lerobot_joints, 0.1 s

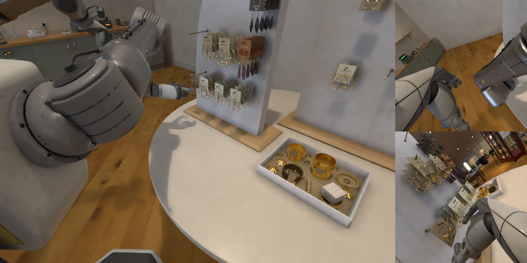R joints 101 21 -135 66 -105 102 43, 716 -304 217, 72 -66 -20, -68 -74 0, 30, tips 14 19 122, 16 83 123, 6 47 80, -11 44 71. L joints 96 39 -59 97 -112 97 -106, 597 -14 392, 0 0 -100, -100 0 0, 104, tips 9 10 133, 25 -112 135, 6 -113 135, -11 -113 131. Torso joints 681. Camera -167 -401 584, 81 6 -59, 4 -100 -4
{"right_j1.pos": 100.7, "right_j2.pos": 21.0, "right_j3.pos": -134.7, "right_j4.pos": 65.7, "right_j5.pos": -105.1, "right_j6.pos": 102.2, "right_j7.pos": 43.0, "right_grip.pos": 29, "right_thumb_x.pos": 14.5, "right_thumb_y.pos": 18.8, "right_thumb_z.pos": 122.0, "right_index_x.pos": 16.3, "right_index_y.pos": 82.8, "right_index_z.pos": 123.3, "right_middle_x.pos": 6.5, "right_middle_y.pos": 47.1, "right_middle_z.pos": 80.1, "right_ring_x.pos": -10.6, "right_ring_y.pos": 43.6, "right_ring_z.pos": 71.5, "left_j1.pos": 96.4, "left_j2.pos": 39.2, "left_j3.pos": -58.8, "left_j4.pos": 96.8, "left_j5.pos": -112.4, "left_j6.pos": 97.0, "left_j7.pos": -106.4, "left_grip.pos": 100, "left_thumb_x.pos": 8.8, "left_thumb_y.pos": 9.9, "left_thumb_z.pos": 133.1, "left_index_x.pos": 24.9, "left_index_y.pos": -112.5, "left_index_z.pos": 134.8, "left_middle_x.pos": 6.5, "left_middle_y.pos": -112.6, "left_middle_z.pos": 135.3, "left_ring_x.pos": -11.4, "left_ring_y.pos": -113.2, "left_ring_z.pos": 131.3, "t1.pos": 680.9}

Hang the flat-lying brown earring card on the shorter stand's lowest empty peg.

{"right_j1.pos": 101.2, "right_j2.pos": 20.5, "right_j3.pos": -133.8, "right_j4.pos": 71.7, "right_j5.pos": -105.1, "right_j6.pos": 102.0, "right_j7.pos": 46.6, "right_grip.pos": 29, "right_thumb_x.pos": 13.9, "right_thumb_y.pos": 18.4, "right_thumb_z.pos": 121.9, "right_index_x.pos": 16.4, "right_index_y.pos": 82.6, "right_index_z.pos": 123.4, "right_middle_x.pos": 6.5, "right_middle_y.pos": 47.2, "right_middle_z.pos": 79.9, "right_ring_x.pos": -10.6, "right_ring_y.pos": 43.7, "right_ring_z.pos": 71.1, "left_j1.pos": 96.4, "left_j2.pos": 39.2, "left_j3.pos": -58.8, "left_j4.pos": 96.8, "left_j5.pos": -112.4, "left_j6.pos": 97.0, "left_j7.pos": -106.4, "left_grip.pos": 100, "left_thumb_x.pos": 8.8, "left_thumb_y.pos": 9.9, "left_thumb_z.pos": 133.1, "left_index_x.pos": 24.9, "left_index_y.pos": -112.5, "left_index_z.pos": 134.8, "left_middle_x.pos": 6.5, "left_middle_y.pos": -112.6, "left_middle_z.pos": 135.3, "left_ring_x.pos": -11.4, "left_ring_y.pos": -113.2, "left_ring_z.pos": 131.3, "t1.pos": 680.9}
